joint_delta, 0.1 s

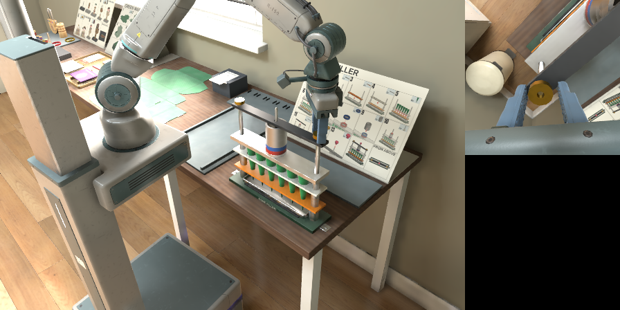R joints 38 37 -41 93 27 60 137, 268 -495 291, 0 0 -100, 70 71 0, 38. Torso joints 539. Base. Camera -470 -913 832, 59 57 -58, 66 -75 -7

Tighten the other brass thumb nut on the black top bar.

R510495514501490496446506 B500500500
